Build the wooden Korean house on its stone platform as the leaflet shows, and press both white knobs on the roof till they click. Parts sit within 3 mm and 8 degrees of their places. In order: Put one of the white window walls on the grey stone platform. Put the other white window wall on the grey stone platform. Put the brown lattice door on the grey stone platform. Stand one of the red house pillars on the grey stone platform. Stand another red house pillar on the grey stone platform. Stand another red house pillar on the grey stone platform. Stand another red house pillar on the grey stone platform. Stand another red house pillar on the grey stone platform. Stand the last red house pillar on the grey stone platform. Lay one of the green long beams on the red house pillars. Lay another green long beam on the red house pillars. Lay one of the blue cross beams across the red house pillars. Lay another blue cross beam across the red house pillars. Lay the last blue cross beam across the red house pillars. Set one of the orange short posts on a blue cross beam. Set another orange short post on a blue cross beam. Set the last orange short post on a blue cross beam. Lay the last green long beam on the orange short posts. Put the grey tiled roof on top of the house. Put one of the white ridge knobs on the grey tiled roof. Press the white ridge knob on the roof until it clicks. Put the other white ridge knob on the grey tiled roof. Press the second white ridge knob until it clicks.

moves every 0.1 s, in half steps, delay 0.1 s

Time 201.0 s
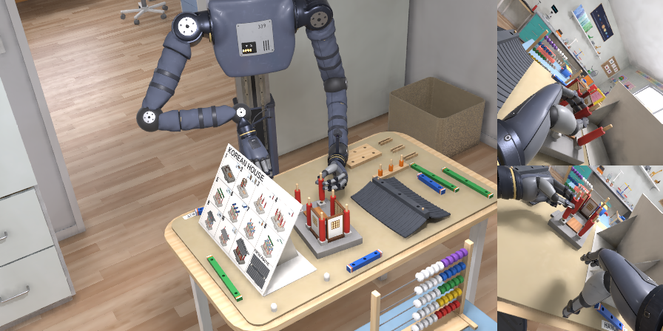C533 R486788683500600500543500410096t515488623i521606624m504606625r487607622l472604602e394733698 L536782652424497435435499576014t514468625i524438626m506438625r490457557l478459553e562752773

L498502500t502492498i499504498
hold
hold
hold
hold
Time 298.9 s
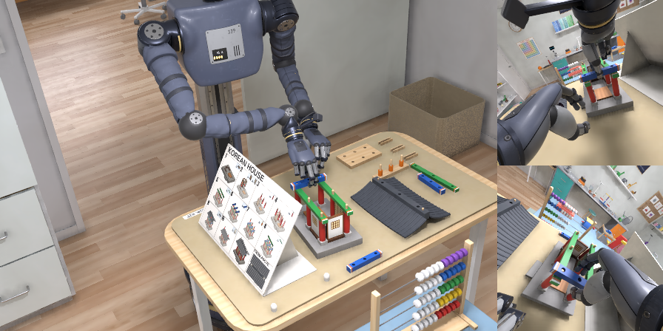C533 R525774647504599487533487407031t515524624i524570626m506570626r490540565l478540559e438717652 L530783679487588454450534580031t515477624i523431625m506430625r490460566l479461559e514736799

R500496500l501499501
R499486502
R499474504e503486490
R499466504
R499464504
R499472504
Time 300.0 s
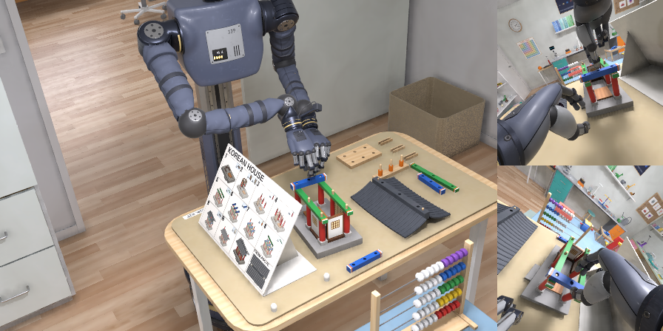C533 R524765648504599487533487407031t515524624i524570626m506570626r490540566l479539560e438714649 L530783679487588454450534580031t515477624i523431625m506430625r490460566l479461559e514736799

R490500506501500498500 L518492509504498499500
R478498511 L540486520508494500500
R469498514499502496500 L556478528511490499500
R465498515498502493500 L568472532513490499500
R462498518498502493500 L572464524517488499500
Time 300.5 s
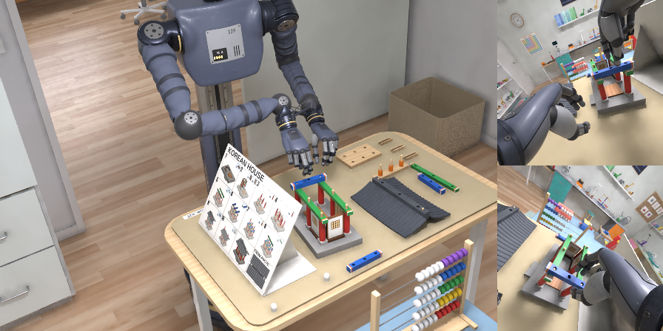C533 R519764651507599487532485406031t515524624i524570626m506570626r490540566l479539560e433716648 L542778685490591460445528579031t515477624i523431625m506430625r490460566l479461559e521734803

R463498521498500493500e469506493 L572460516517488499500
R463498521496500491500e469504493 L572456510519486499500
R464500519496502491500 L569452505521484498500
R465502519498502491500 L565446489521484498500
R469506520497502489500 L561442476523484498500
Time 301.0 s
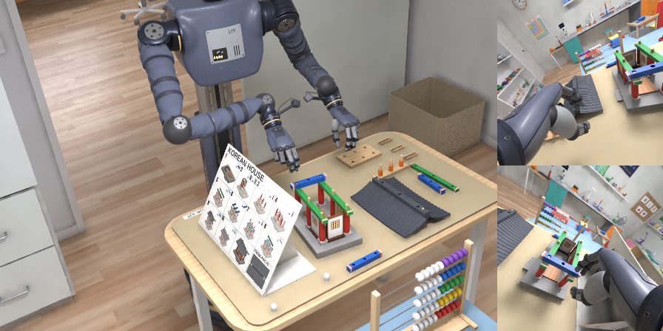C533 R510764656514598484530480407031t515524624i524570626m506570626r490540566l479539560e426718647 L559768688495597474436516575031t515477624i523431625m506430625r490460566l479461559e532733800

R471512521496502486500 L557440466523484498500
R476518520496502486500 L553440461521484498500
R476524518497502487500 L550442454521484498500
R476530518497502487500e476516510 L551442452521486498500
R479534517495502488500e480516511 L553444453516490500500
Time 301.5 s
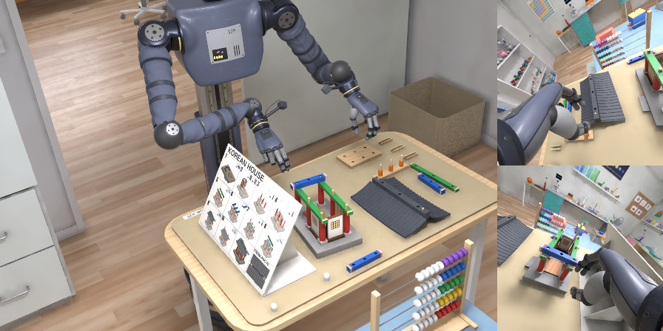C533 R503768661526595481525474407031t515524624i524570626m506570626r490540566l479539560e418723649 L574752678499600494426503567031t515477624i523431625m506430625r490460566l479461559e551738775

R481534515495502488500e482518514 L555448453512494501500
R484536514497502489500 L553452451509496505500
R484538512497502489500 L551454446507498506500
R486538513496502491500 L550454441505500505500
R488536513498502491500 L547458443503500505500
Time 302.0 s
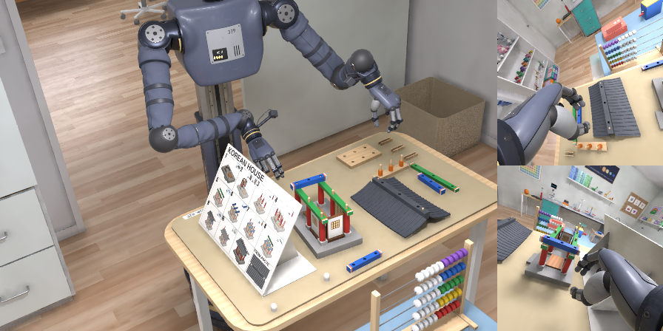C533 R499779665536590476520467408031t515524624i524570626m506570626r490540566l479539560e411729654 L590737663494600504423493564031t515477624i523431625m506430625r490460566l479461559e567731744

R493528510498500491500 L536470454503500503500
R496520507e498504506 L523482469
R497508503 L510490486500500500500
L503496497
hold
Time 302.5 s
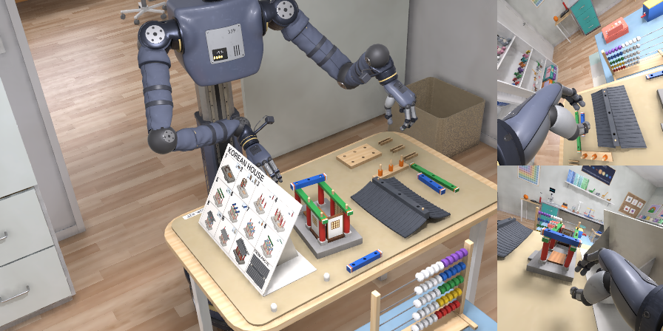C533 R498783667540588475519466408031t515524624i524570626m506570626r490540566l479539560e410730656 L596733656493600506423490563031t515477624i523431625m506430625r490460566l479461559e570726735

R500500500
hold
L499500498 B500500498
R502500501 L497500497500502500500 B500500496
R504500501 L495500495 B500500494
R505500504500498500500 L494500492500502500500 B500500492
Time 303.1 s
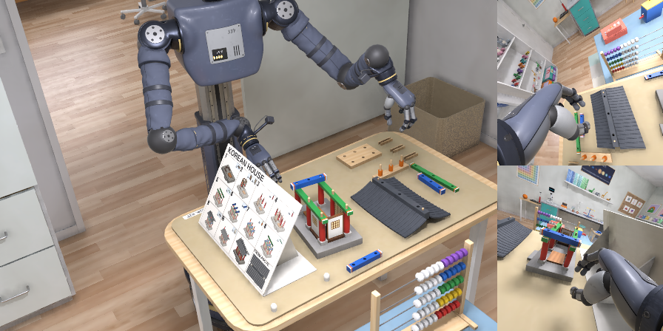C533 R497783666539588475518466408031t515524624i524570626m506570626r490540566l479539560e410730657 L594733654493600506424491565031t515477624i523431625m506430625r490460566l479461559e569726734

R507500504 L492500490 B500500489
R509500504500496500500 L493500488500502500500 B500500486
R511498507500496498500 L493500488 B500500485
R513498507500494498500 L492500490500502500500 B500500483
R517500508500494500500 L493500494500502500500 B500500482
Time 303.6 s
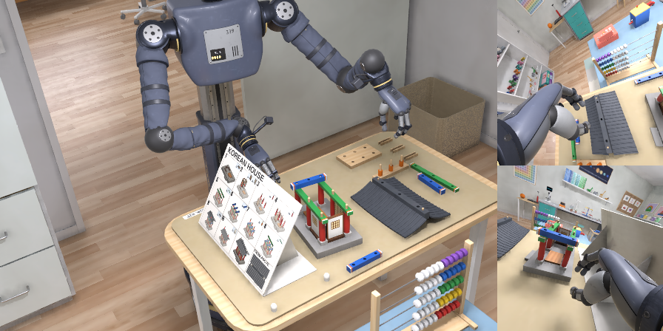C533 R496783666540588475516466407031t515524624i524570626m506570626r490540566l479539560e407730659 L587733644493600506429491570031t515477624i523431625m506430625r490460566l479461559e568726726

R518500510500494500500 L493500494 B500500480
R520500512500492500500 L493500494500502500500 B500500479
R520500512500492500500e517498497 L495498493 B500500478
R523500510500492500500e519496495 L495498493 B500500477
R524500512500492500500e519498497 B500500476
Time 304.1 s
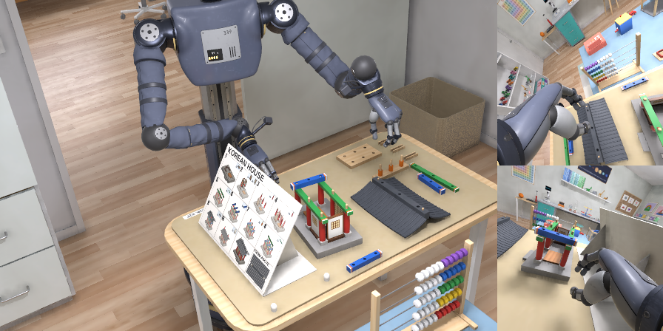C533 R495783665539588474515466407031t515524624i524570626m506570626r490540566l479539560e404731662 L578733634494600507435491575031t515477624i523431625m506430625r490460566l479461559e566726717

R524500513500490500500 L496500497500502500500 B500500476
R525500513500490500500 B500500476
R525500514500490500500 B500500477
R527498514500490500500 L500500502 B500500477
R527498514500492500500 L502500502 B500500478
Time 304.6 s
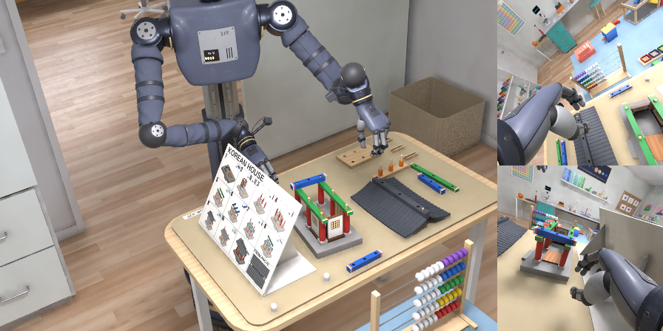C533 R495783665539588474516466407031t515524624i524570626m506570626r490540566l479539560e402730666 L567733623494600508443491581031t515477624i523431625m506430625r490460566l479461559e562726707

R525500513500492500500 B500500479
R524500515500490500500e518496496 L504500504500498500500 B500500480
R522500512500492500500e518494494 L504500504 B500500481
R522500510500492500500 L506500504 B500500483
R522500512500492500500 L506500506500498500500 B500500486
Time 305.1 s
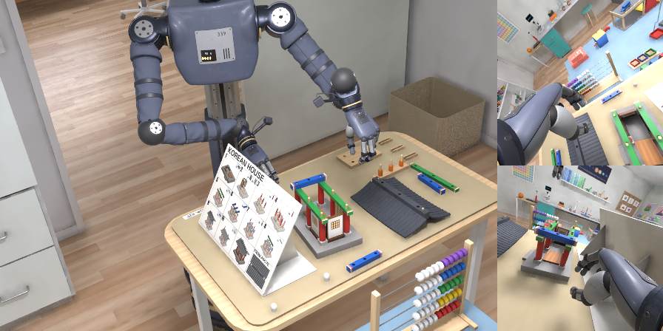C533 R495783665539588474516466407031t515524624i524570626m506570626r490540566l479539560e400730670 L558733615495600508448491585031t515477624i523431625m506430625r490460566l479461559e559726699

R518500509500494500500 L508498508 B500500488
R516498509500494500500 L508498508 B500500489
R514498507500494500500 L508500506500498500500 B500500491
R512500507500496500500 L508500506 B500500494
R510500505500496500500 L510500507500498500500 B500500497
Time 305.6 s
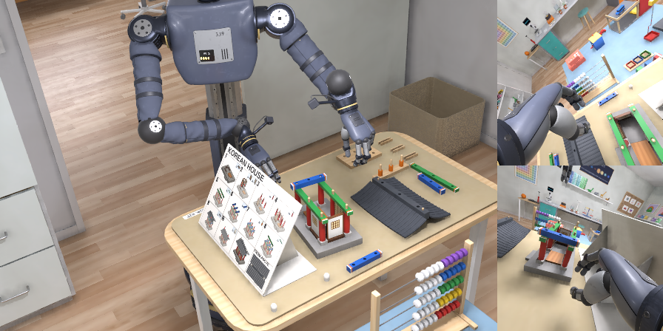C533 R497783666539588475517466408031t515524624i524570626m506570626r490540566l479539560e400730673 L555733612495600508450491586031t515477624i523431625m506430625r490460566l479461559e558726696

R508500503 L511500509500498500500
R506500504 L511500509
R504500504500498498500 L506500506500498500500
L504500504
hold
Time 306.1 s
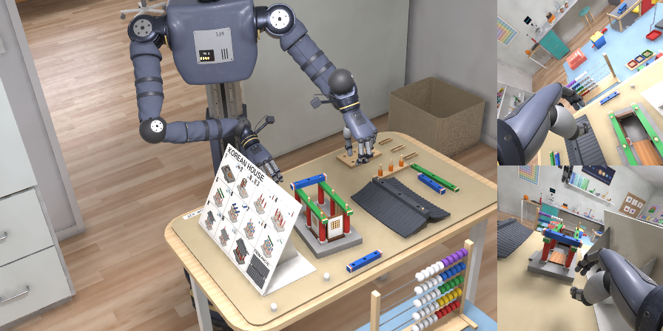C533 R498783667540588475519466408031t515524624i524570626m506570626r490540566l479539560e401730674 L556733614495600508449491586031t515477624i523431625m506430625r490460566l479461559e559726697

hold
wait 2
R500498500 L500504500
Re500510496 L500512500e500514500
Re497518492 L500522500e500524500
Re497522490 L500528500e500530498
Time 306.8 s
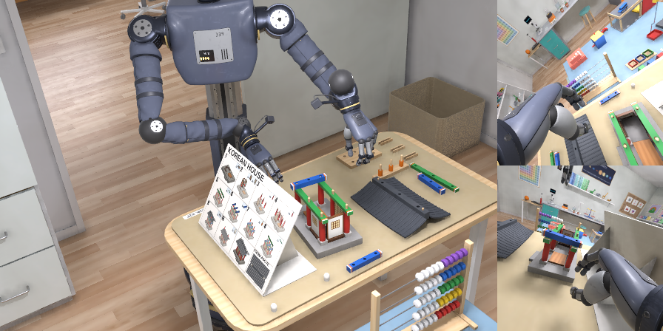C533 R498783667540588475519466408031t515524624i524570626m506570626r490540566l479539560e401731673 L557734614495600508449491586031t515477624i523431625m506430625r490460566l479461559e559728698

Re499522490 L500530500e500532500
Re499526488 L500534500e500536500
Re499528488 L498538500e500538500
Re499530488 L498540500e500540500
Re501528490 L500538500e500540500
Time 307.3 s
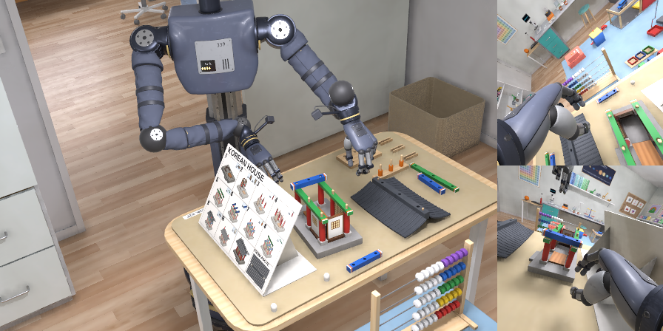C533 R498783667540588475519466408031t515524624i524570626m506570626r490540566l479539560e400738671 L557743614495600508449490586031t515477624i523431625m506430625r490460566l479461559e559737697

Re501526490 L500536500e500536500
Re501524492 L500530500e500532500
R500500500e502520494 L500526502e500528500
Re502516494 L500520502e500520500
L500512500e500512500
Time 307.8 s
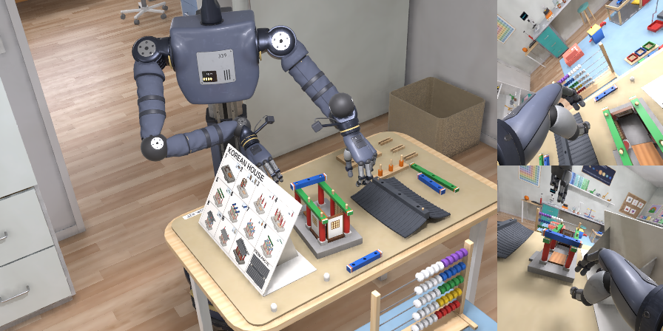C533 R498783667540588475519466408031t515524624i524570626m506570626r490540566l479539560e400745668 L557752614495600508449491586031t515477624i523431625m506430625r490460566l479461559e559746697

L500504500
hold
hold
L500502496t500501500i500498500m500499500
L501506482m500498500
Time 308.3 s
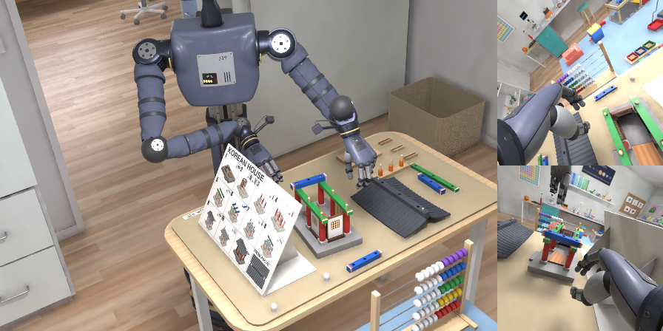C533 R498783667540588475519466408031t515524624i524570626m506570626r490540566l479539560e401746668 L557754614495600508449491586031t515477624i523431625m506430625r490460566l479461559e559748697

L502512464502500502500
L502520446
L504528434502500502500
L506536433504500502500
L508540437504502502500
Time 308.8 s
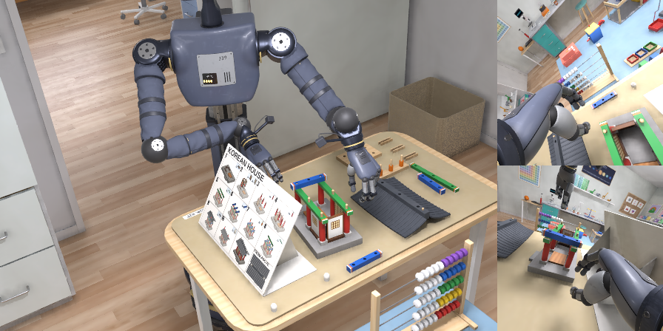C533 R498783667540588475519466408031t515524624i524570626m506570626r490540566l479539560e401746668 L558759601493599511449488585034t514477624i523429625m506428625r490460566l479461559e555745690

L508544441
L510546443502500502500
L510552445
L513556449500500500500
L511562459502500500500
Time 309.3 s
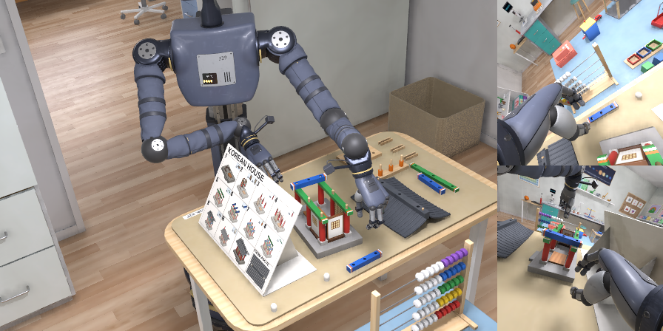C533 R498783667540588475519465408031t515524624i524570626m506570626r490540566l479539560e401746668 L560772586492599514450483585034t514478624i523429625m506428625r490460566l479461559e549740679

L508566471502500502500
L501570488
L496572500
L495558508
L495536510
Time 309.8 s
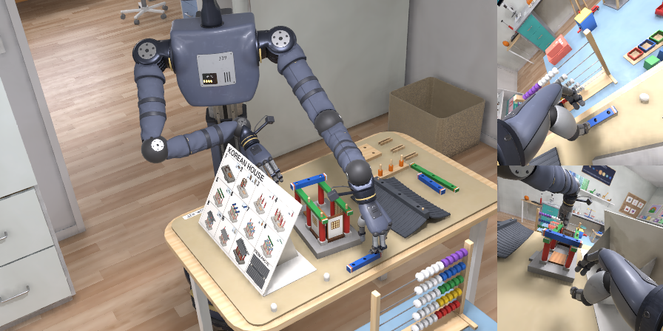C533 R498783667540588475519466408031t515524624i524570626m506570626r490540566l479539560e401746668 L561790582491598516451481585034t514478624i523429625m506428625r490460566l479461559e544739674

L496516506
L498506504
hold
hold
L500508500
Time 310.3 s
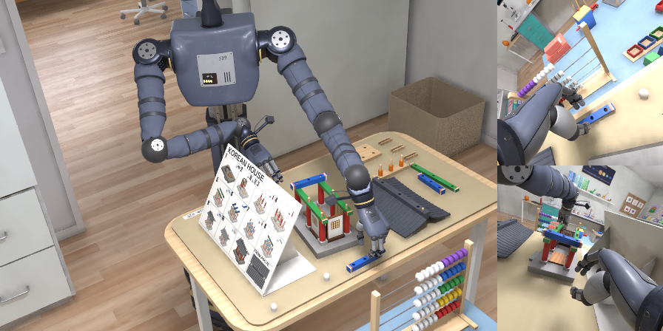C533 R498783667540588475519466408031t515524624i524570626m506570626r490540566l479539560e401746668 L561793583491598515451482585034t514478624i523429625m506428625r490460566l479461559e544741676

L498520502
L498532504
L498536504
L500530504
L500522504
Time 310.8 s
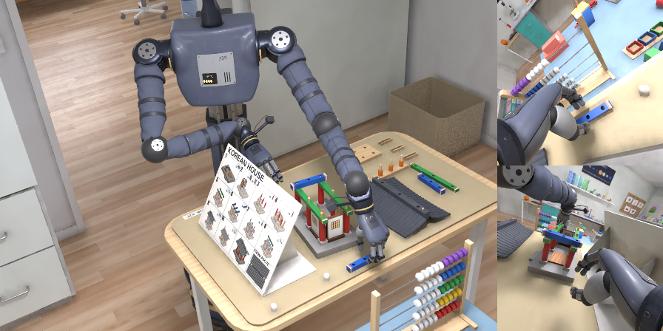C533 R498783667540588475519466408031t515524624i524570626m506570626r490540566l479539560e401746668 L560800583491598516451482585034t514478624i523429625m506428625r490460566l479461559e543742676

L498522504
L496526504
L496524504
L498516504
hold
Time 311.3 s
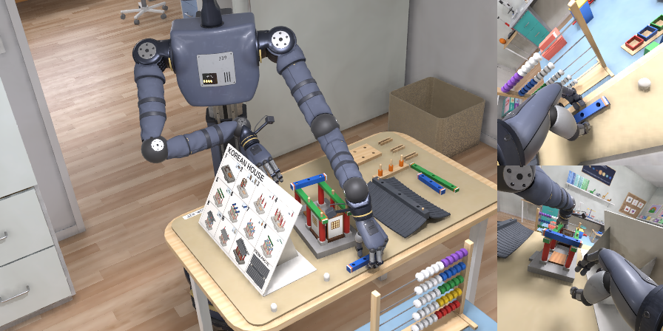C533 R498783667540588475519466408031t515524624i524570626m506570626r490540566l479539560e401746668 L560806584491598515451482585034t514478624i523429625m506428625r490460566l479461559e541744677

hold
Lt501491500i500507500m500508500
Lt501488500i500510500m500512500
L500504502t500488500i500511500m500512500
Lt500498500i500503501m500501500
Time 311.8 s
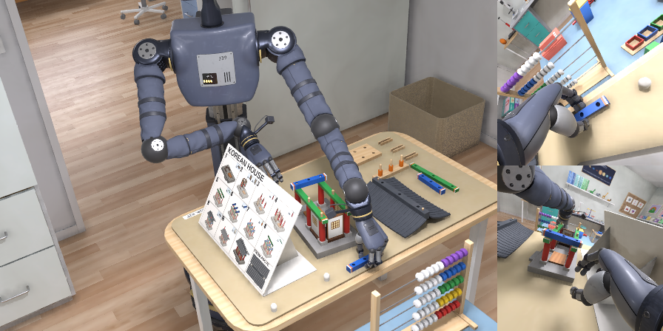C533 R498783667540588475519466408031t515524624i524570626m506570626r490540566l479539560e401746668 L560807584491598515451482585018t515469624i523436625m506437625r490460566l479461559e541744677

Lt500496499i500499500m500501499r500500499l500500499
Lt501490496i500501498m500503497r500500497l500500497
Lt501487495i499503498m500506497
Lt501489496i499504499r500500497
Lt501489497i499506499m500507498r500500497l501499498
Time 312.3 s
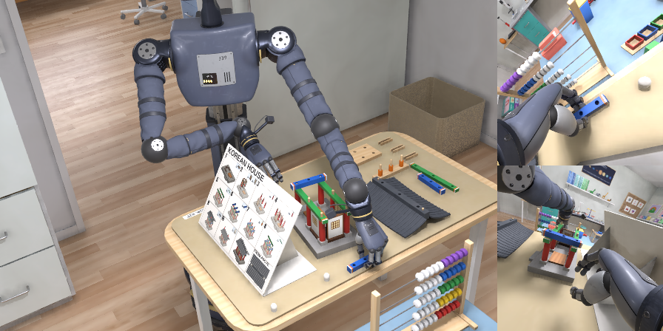C533 R498783667540588475519466408031t515524624i524570626m506570626r490540566l479539560e401746668 L560807585491598515451482585014t515466623i523437624m506437625r490460563l479461557e541744677

Ll501499498
L500502500r500500497l501499498
Lr500500497l500500498
hold
L500500500r500499497l500500498
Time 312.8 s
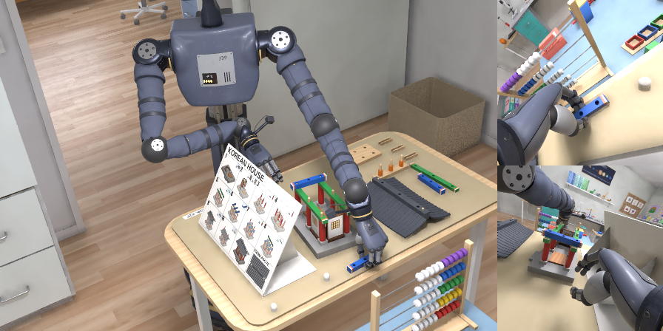C533 R498783667540588475519466408031t515524624i524570626m506570626r490540566l479539560e401746668 L560807585491598515451482585014t516467624i523438625m507438625r490460559l479460554e541744677

L500496500
L502490498
L504482496r499499499l500499499
L502478496
L502478498
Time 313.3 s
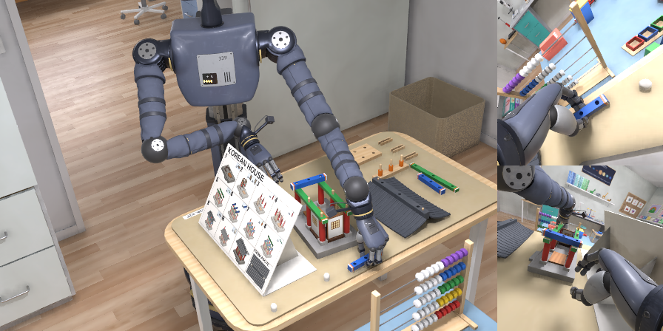C533 R498783667540588475519466408031t515524624i524570626m506570626r490540566l479539560e401746668 L560804584491598515451482585014t516467624i523437625m507438625r490459557l479459552e542743677

L502482498r500499499l500499499
L502488498
L500492498
hold
hold
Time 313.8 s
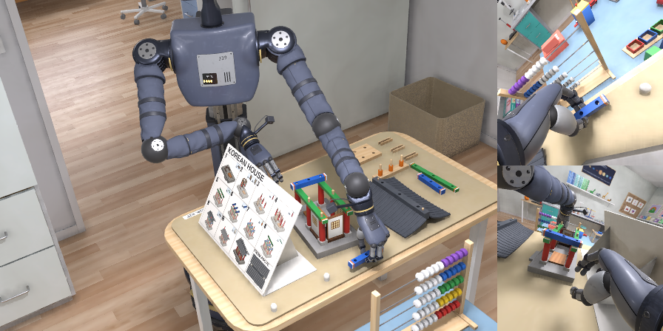C533 R498783667540588475519466408031t515524624i524570626m506570626r490540566l479539560e401746668 L561801584491598515451482585014t516467624i523437625m507438625r490458556l478458551e542743677

hold
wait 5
L498480502
L498460502
L498440502
L496430502
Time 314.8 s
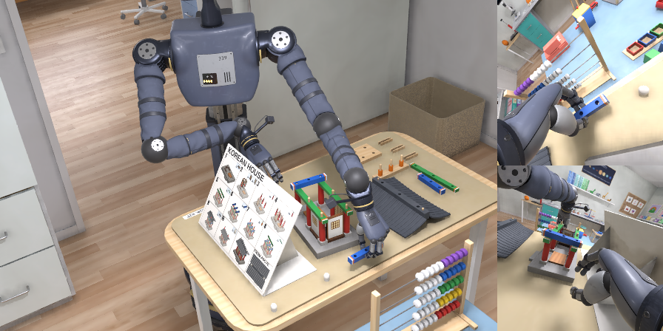C533 R498783667540588475519466408031t515524624i524570626m506570626r490540566l479539560e401746668 L560795584491598515450482585014t516467624i523437625m507438625r490458556l478458551e543743677

L492424503500502500500
L492426505
L491428511498504500500
L487430515498506498500
L482430523498506498500e521498511
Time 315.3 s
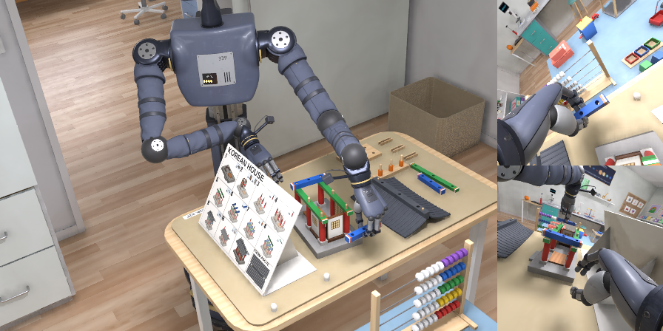C533 R498783667540588475519466408031t515524624i524570626m506570626r490540566l479539560e401746668 L558776585492599514452484586014t516466624i523437625m507438625r490458556l478458551e547741678

L476432530498508498500
L463454541498510498500
L451476551496512500500
L446490556496512500500
L447496554496512500500
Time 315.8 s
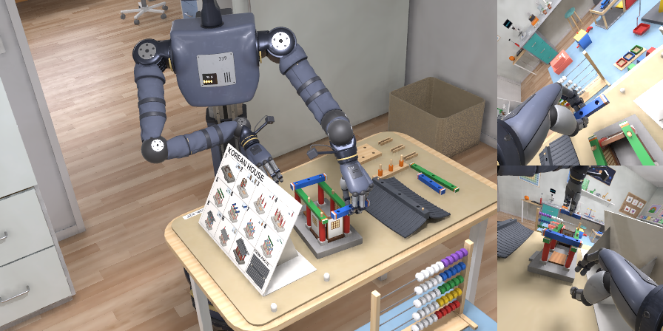C533 R498783667540588475519466408031t515524624i524570626m506570626r490540566l479539560e401746668 L549763596495599511460488591013t516466624i523437625m507438625r490458556l478458551e551745684

L455508553496512500500
L467520548498510500500
L480526533
L491526517
L496518506500500500500
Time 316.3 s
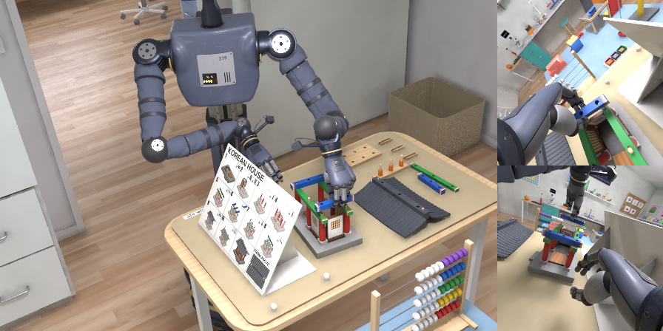C533 R498783667540588475519466408031t515524624i524570626m506570626r490540566l479539560e401746668 L540767608496600508467491594013t516466624i523437625m507438625r490458556l478458551e551753696

hold
L500500500
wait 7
L502502502
L502504502
L502504502t500489497i500506498r500499500
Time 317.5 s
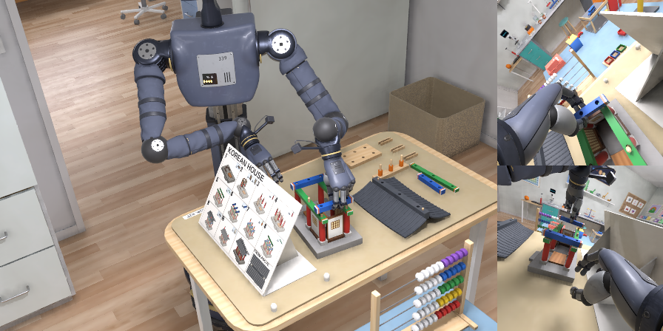C533 R498783667540588475519466408031t515524624i524570626m506570626r490540566l479539560e401746668 L540768608496600508467491594013t516466624i523437625m507438625r490458556l478458551e551753697

hold
hold
hold
hold
hold
hold
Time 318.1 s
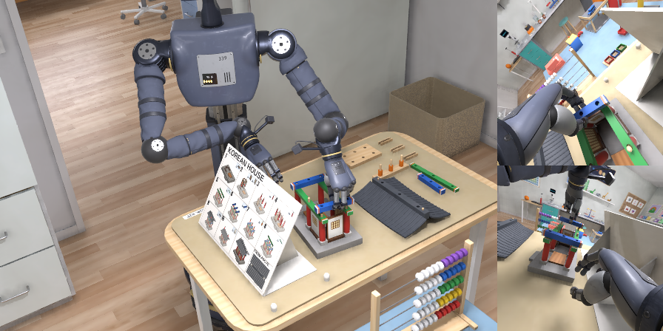C533 R498783667540588475519466408031t515524624i524570626m506570626r490540566l479539560e401746668 L540769608496600508467491594013t515467624i524438625m507438625r490457556l478458551e552753697

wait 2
L498500500500498500500
L496500500502496498500
L496500500502496496500
L498500500502496496500
hold
L500498500500498500500
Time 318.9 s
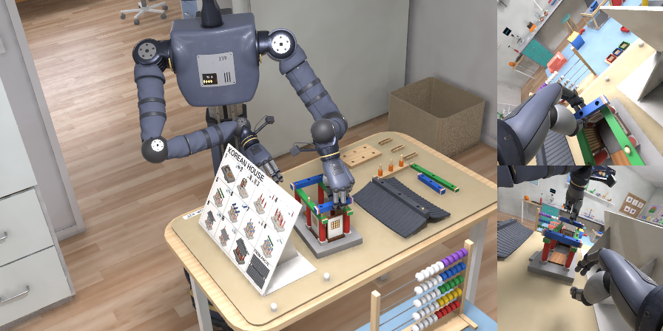C533 R498783667540588475519466408031t515524624i524570626m506570626r490540566l479539560e401746668 L540769608498600509464491593013t515467624i524438625m507438625r490457556l478458551e551753696

hold
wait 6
L500502500
hold
L500504500t502489497
L500504500
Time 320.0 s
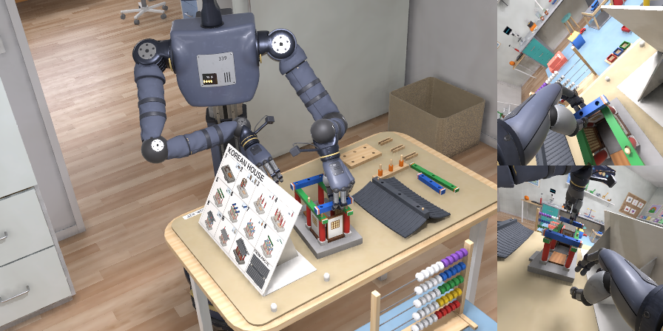C533 R498783667540588475519466408031t515524624i524570626m506570626r490540566l479539560e401746668 L540769608498600509463491592013t515467624i524438625m507438625r490457556l478458551e551753696

L500506500
hold
L500504500
L500506500
hold
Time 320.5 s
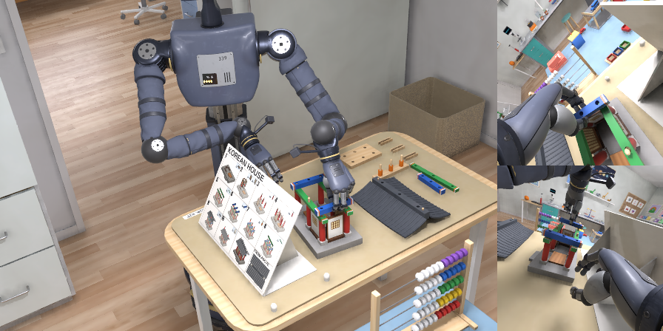C533 R498783667540588475519466408031t515524624i524570626m506570626r490540566l479539560e401746668 L540770608498600509463491592013t516467624i524438625m507438625r490457556l478458551e550754697

L500504500
hold
hold
hold
L498502502
L498504502
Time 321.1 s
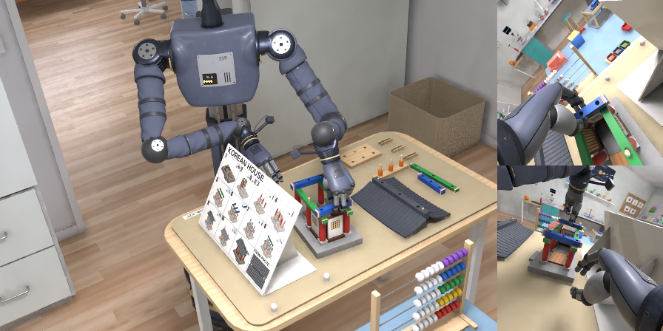C533 R498783667540588475519466408031t515524624i524570626m506570626r490540566l479539560e401746668 L540772608498600509463491592013t516467624i524438625m507438625r490457556l478458551e550754697

L500508500
L500510500
L500508500
L498504500
hold
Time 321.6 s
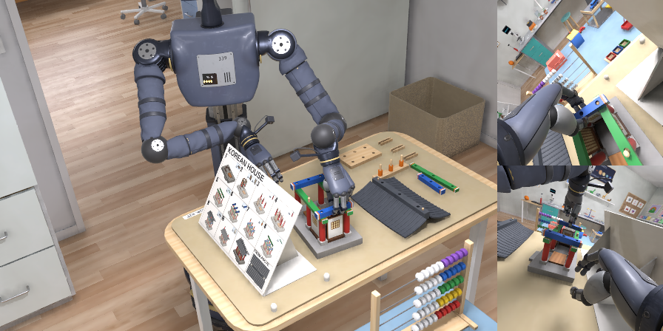C533 R498783667540588475519466408031t515524624i524570626m506570626r490540566l479539560e401746668 L540774608498600509463491592013t516467624i524438625m507438625r490457556l478458551e550754698

L500500500
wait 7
Lt501491497i499504499m499505498
Lt500497499i500502499m500502499
Lt500501500i500499500m500499500
Lt500502500i500498500m500498500
Lt500503500i500497500m500497500
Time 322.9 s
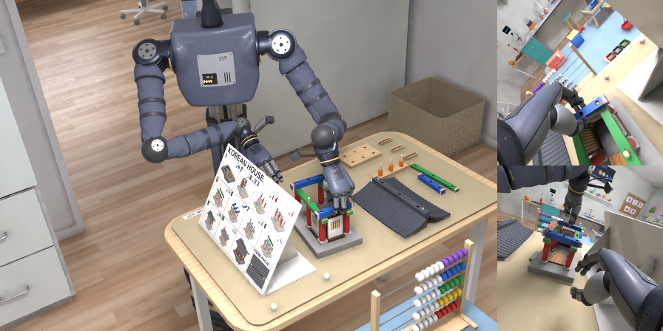C533 R498783667540588475519466408031t515524624i524570626m506570626r490540566l479539560e401746668 L540774608498600509463491592016t516468624i524437625m507437625r490457556l478458551e550754698

Lt500504500i500496500m500496500
Lt500506500i500494500m500494500r500500503l500501501
Lt500505500i500496500r500501504l501502505
Lt499504500r500504505l500502504
Lr500502506l501502504
